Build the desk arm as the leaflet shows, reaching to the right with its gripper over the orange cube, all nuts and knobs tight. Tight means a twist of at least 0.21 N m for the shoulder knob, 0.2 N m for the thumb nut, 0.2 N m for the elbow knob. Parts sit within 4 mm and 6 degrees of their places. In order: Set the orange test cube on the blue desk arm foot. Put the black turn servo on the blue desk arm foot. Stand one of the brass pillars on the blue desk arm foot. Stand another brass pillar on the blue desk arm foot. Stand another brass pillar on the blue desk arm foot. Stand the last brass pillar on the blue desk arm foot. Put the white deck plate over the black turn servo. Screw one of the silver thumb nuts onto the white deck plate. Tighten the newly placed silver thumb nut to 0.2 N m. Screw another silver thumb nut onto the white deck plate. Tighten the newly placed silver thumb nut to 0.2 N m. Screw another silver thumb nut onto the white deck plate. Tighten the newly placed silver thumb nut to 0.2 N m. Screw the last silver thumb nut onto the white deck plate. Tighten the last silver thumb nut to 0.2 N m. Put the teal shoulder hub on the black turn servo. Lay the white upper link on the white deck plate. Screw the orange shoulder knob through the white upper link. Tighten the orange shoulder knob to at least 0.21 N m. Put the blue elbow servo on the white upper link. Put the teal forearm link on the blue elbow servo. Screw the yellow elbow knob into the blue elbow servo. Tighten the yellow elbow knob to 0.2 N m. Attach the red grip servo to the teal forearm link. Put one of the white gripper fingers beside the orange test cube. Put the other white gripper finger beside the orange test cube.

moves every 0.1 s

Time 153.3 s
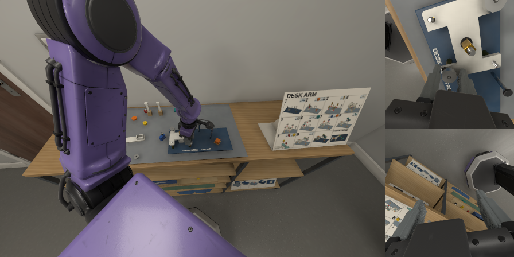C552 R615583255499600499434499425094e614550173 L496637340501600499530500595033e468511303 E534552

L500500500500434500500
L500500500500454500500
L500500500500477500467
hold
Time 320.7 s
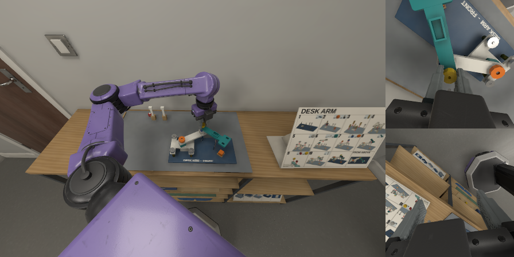C552 R615584255499600499434499425094e614551173 L511619347500600501406500467023e428573341 E534552

L500500500501571500500
L500500500500571500500e502516500
L500500500500571500500
L500500500500571500500
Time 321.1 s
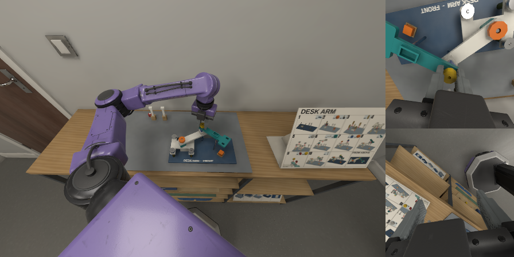C552 R615584255499600499434499425094e615551173 L511620348501600500413500549023e429579341 E534552

L500500500500571500500e503515500
L500500500500571500500
L500500500500571500500e503520499
L500500501500571500500
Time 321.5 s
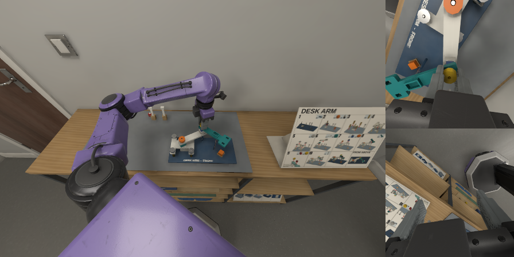C552 R615583255499600499434499425094e614551173 L512619348501600500480501598023e430583341 E534552

L500500501500559500500
L500500500500536500500
hold
hold
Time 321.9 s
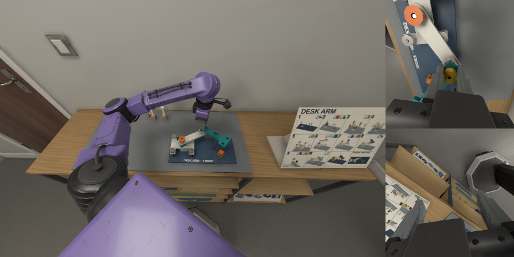C552 R615584255499600499434499425094e614551173 L512619348500600499532501595023e432586341 E534552

hold
L500499500501500500515
L500499500501500500512
hold
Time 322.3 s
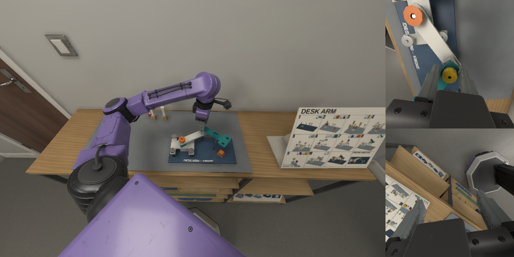C552 R615584255499600499434499425094e614551173 L512619348500600500533500595035e432586341 E534552

hold
L500500500500496500500
L500500500500476500500e497498500
L500500500500453499500
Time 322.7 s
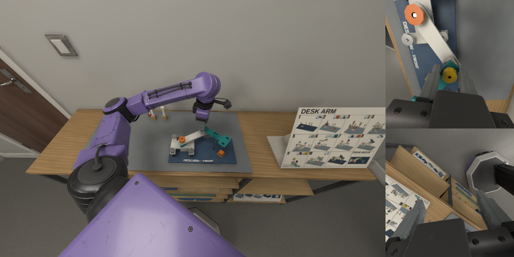C552 R615584255499600499434499425094e614551173 L512619349500600500526500597035e431586341 E534552

L500500500500436499500
L500500500500430500500e495484501
L499500500500429500500
L500500500500429500500
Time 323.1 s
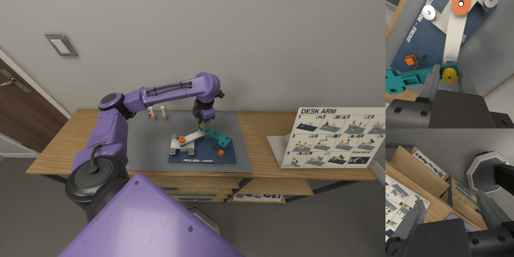C552 R615584255499600499434499425094e615551173 L511619348501600500449500586035e430581341 E534552

L500500500500429500500e496487500
L500500500500429500500
L500500500500429500500
L500499500500429500500e498487500
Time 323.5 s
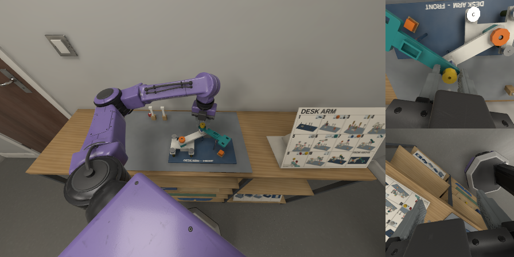C552 R615584255499600499434499425094e615551173 L511620348500600501402500518035e429576341 E534552

L500499500500429500500
L500500500500429500500
L500500500500429500500e497488499
L500500500500429500500
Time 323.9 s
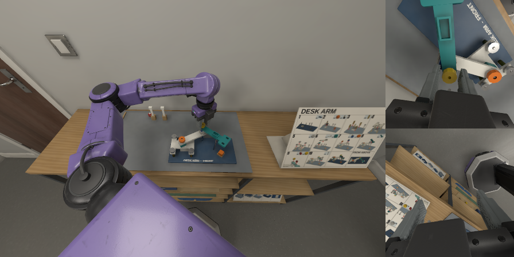C552 R615584255499600499434499425094e614551173 L511619347499600501416500446035e429571341 E534552

L500500500500429500500e498491499
L500500500500429500500
L500500500500429500500
L500499500500429500500e500489499
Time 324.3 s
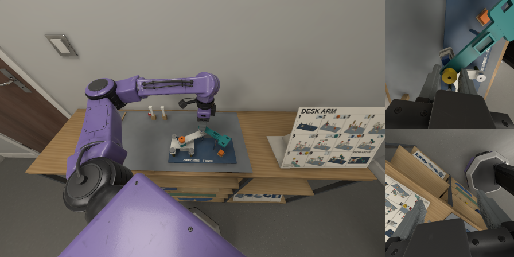C552 R615583255499600499434499425094e614551173 L512619347499600500497500400035e428567340 E534552

L500499500500429500500
L500500499500429500500
L500500500500429500500e500488498
L499500500500433500500
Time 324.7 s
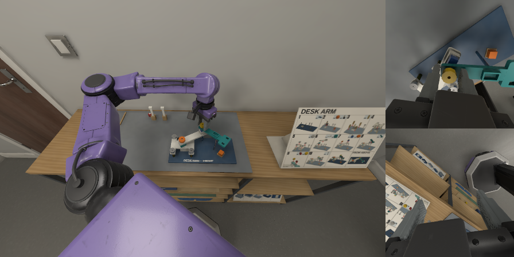C552 R615584255499600499434499425094e615551173 L513620347499600500573500432035e428562340 E534552

L499500500500453500500
L499499500500476500465
hold
L500500500
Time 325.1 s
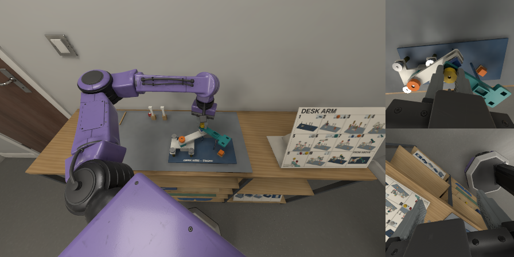C552 R615583255499600499434499425094e614551173 L513619347499600499595500468023e428560339 E534552

hold
L500500500500504500500
L500500500500524500500e499506501
L500500500500547500500
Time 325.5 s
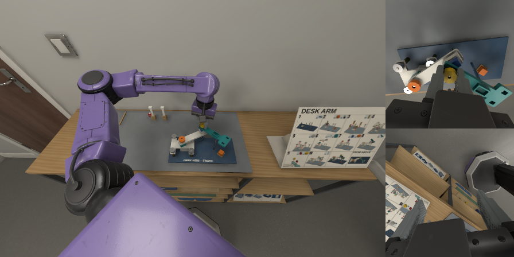C552 R615583255499600499434499425094e614551173 L513619347499600499592500461023e428560340 E534552

L500500500500564500500e498514502
L500500500500569500500
L500500500500571500500
L500500500500571500500e502513502
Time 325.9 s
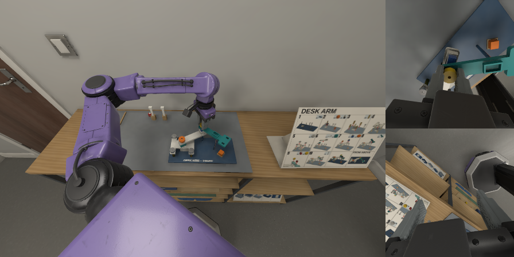C552 R615583255499600499434499425094e614551173 L512619347499600500546500411023e428565340 E534552

L500500500500571500500
L500500500500571500500
L500500500500571500500e500512501
L500500500500571500500
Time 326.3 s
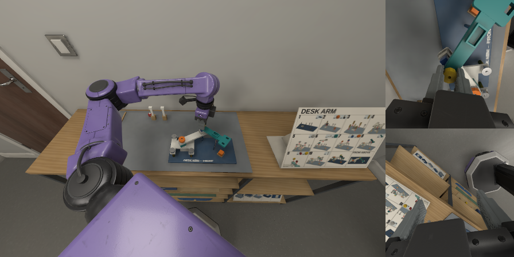C552 R615584255499600499434499425094e614551173 L511619347499600500454500411023e428569341 E534552

Re500500500 L500500500500571500500e501515501
L500500500500571500500
Re500499500 L500500500500571500500e501514501
L500500500501571500500
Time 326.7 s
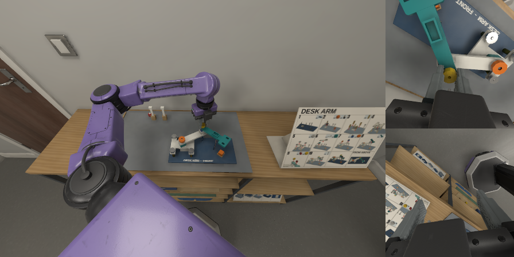C552 R615584255499600499434499425094e614551173 L511619347500600501403500477023e429573341 E534552

L500500500500571500500e501516500
L500499500500571500500
L500500500500571500500
L500500500500571500500e503513500
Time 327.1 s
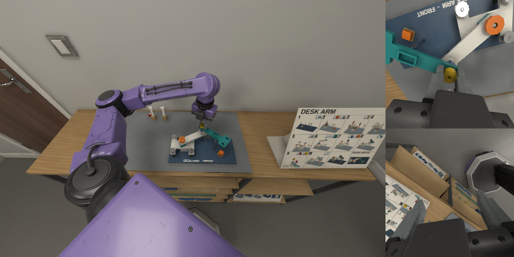C552 R615584255499600499434499425094e614551173 L511620348500600500413500549023e430579341 E534552

L499500500500572500500
L499500500500572500500e503518499
L500500500500571500500
L500500500500567500500
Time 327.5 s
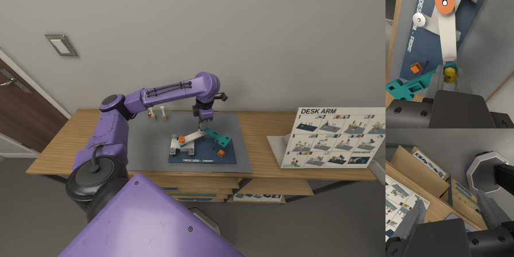C552 R615584255499600499434499425094e614551173 L511619349501600500491500600023e430584341 E534552

L500500500500547500500e503512499
L500500500500524500500
hold
hold
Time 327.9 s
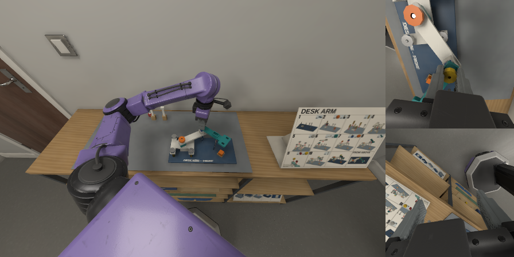C552 R615584255499600499434499425094e614551173 L512619349501600499532500595023e431587341 E534552

hold
L500499500500500500515
L500499500500500500512
hold
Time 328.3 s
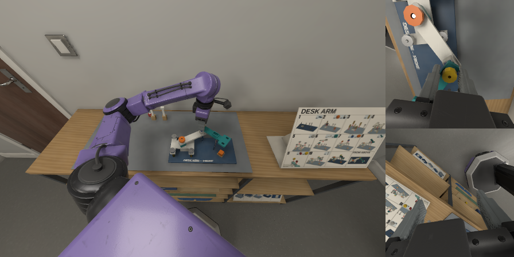C552 R615584255499600499434499425094e614551173 L512619349500600499532500595035e432587341 E534552

hold
L500500500500488500500
L500500500500465500500
L500500500500443500500e496487501
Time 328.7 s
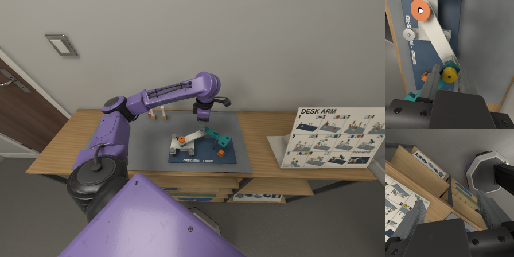C552 R615584255499600499434499425094e614551173 L512619348500600500510500600035e431585341 E534552

L500500500500432500500
L499500500500429500500e495488500
L499500500501429500500
L500500500501429500500
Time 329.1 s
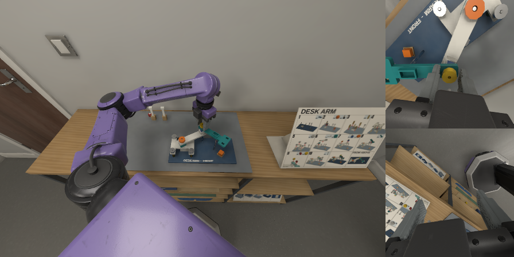C552 R615584255499600499434499425094e614551173 L511620348501600500440500580035e430581341 E534552

L500500500500429500500e496486500
L500500500500429500500
L500500500500429500500
L500500500500429500500e497487499
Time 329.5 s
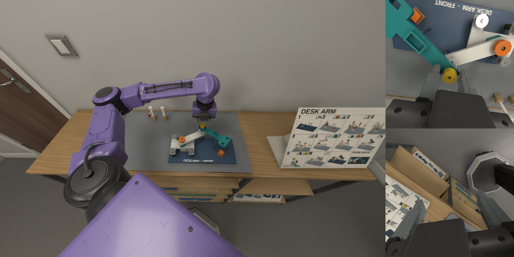C552 R615584255499600499434499425094e614551173 L511620347500600501400500497035e429575341 E534552

L500499500500429500500
L500499500500429500500e498489499
L500499500500429500500
L500500500500429500500e498489499
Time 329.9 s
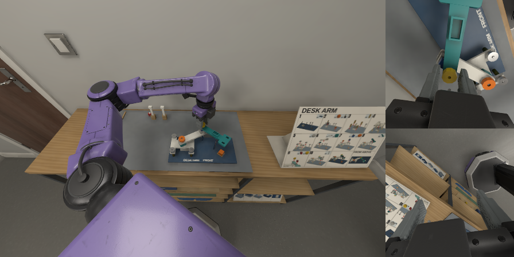C552 R615582255499600499434499425094e614550173 L511618347499600501437500422035e428569341 E534552

L500499500500429500500
L500500500500429500500e499489499
L500500500500429500500
L500500500500429500500e501490499
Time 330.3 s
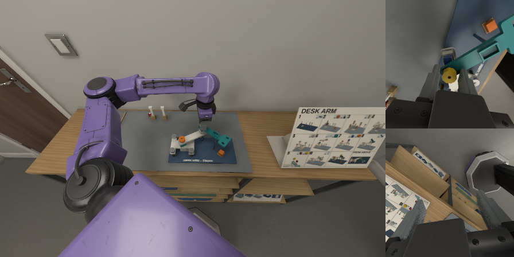C552 R615583255499600499434499425094e614551173 L512619347499600500518500402035e428566340 E534552

L500499500500429500500
L500500499500429500500e501490499
L500500499500429500500
L500500500500442500500
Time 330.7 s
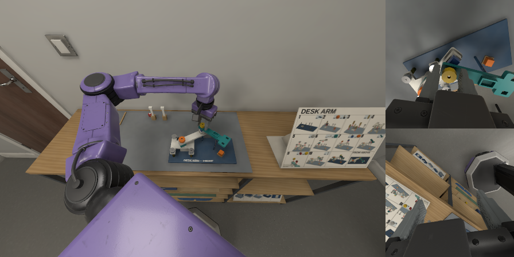C552 R615584255499600499434499425094e614551173 L513619347499600500580501440035e428562340 E534552

L500500500500465500500
L500500500500486500465
hold
hold
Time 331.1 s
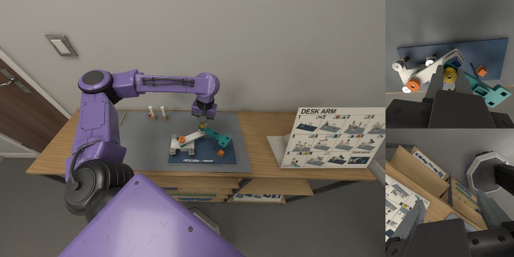C552 R615584255499600499434499425094e614551173 L513619347499600499595501468023e429560340 E534552

hold
L500500500500513500500
L500500500500536500500e498508501
L500500500500557500500
